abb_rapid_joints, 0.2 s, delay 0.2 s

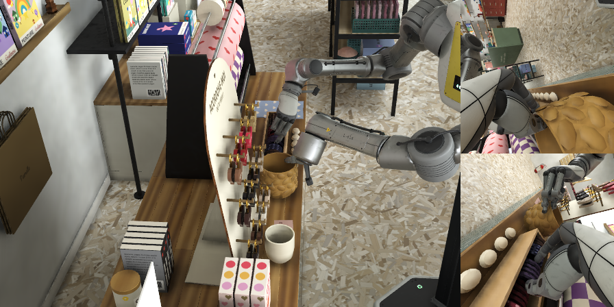R joints -33 34 33 122 76 -63 -73, 329 -568 73, 37 -22 -90, 66 74 9, 21, tips 14 25 135, 16 77 136, 7 47 80, -11 43 71. L joints 70 -13 -77 61 112 -47 -139, 406 -417 94, 12 -81 -58, 98 2 17, 0, tips 17 -38 135, 18 -57 136, 7 -47 80, -11 -44 71. Torso joints 905. Camera 1417 675 1140, -48 -67 -56, -79 61 -6
T_ROB_R: MoveAbsJ [-33.0,34.3,32.8,122.0,75.8,-63.4,-72.9], vmax, fine, tool0;
T_ROB_R: g_MoveTo 20.7;
T_ROB_R: Set_thumb [14.3,25.0,134.6];
T_ROB_R: Set_index [16.4,76.8,135.6];
T_ROB_R: Set_middle [7.0,47.0,80.0];
T_ROB_R: Set_ring [-10.6,43.3,71.1];
T_ROB_L: MoveAbsJ [69.9,-12.8,-77.1,60.5,112.3,-47.1,-138.9], vmax, fine, tool0;
T_ROB_L: g_MoveTo 0.0;
T_ROB_L: Set_thumb [16.5,-38.4,134.6];
T_ROB_L: Set_index [18.0,-57.5,136.2];
T_ROB_L: Set_middle [6.8,-46.9,80.3];
T_ROB_L: Set_ring [-10.6,-43.5,71.2];
Set_torso [905.1];

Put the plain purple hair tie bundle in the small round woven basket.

T_ROB_R: MoveAbsJ [-32.0,34.3,29.1,124.4,65.2,-64.2,-65.8], vmax, fine, tool0;
T_ROB_R: g_MoveTo 24.2;
T_ROB_R: Set_thumb [13.4,21.6,134.5];
T_ROB_R: Set_index [16.3,76.5,135.6];
T_ROB_R: Set_middle [6.2,47.2,79.3];
T_ROB_R: Set_ring [-10.6,43.9,70.6];
T_ROB_L: MoveAbsJ [69.9,-12.8,-77.0,60.4,112.3,-47.1,-139.0], vmax, fine, tool0;
T_ROB_L: g_MoveTo 0.5;
T_ROB_L: Set_thumb [17.9,-50.3,131.1];
T_ROB_L: Set_index [19.5,-46.2,132.2];
T_ROB_L: Set_middle [6.8,-46.9,76.7];
T_ROB_L: Set_ring [-10.6,-43.5,68.2];
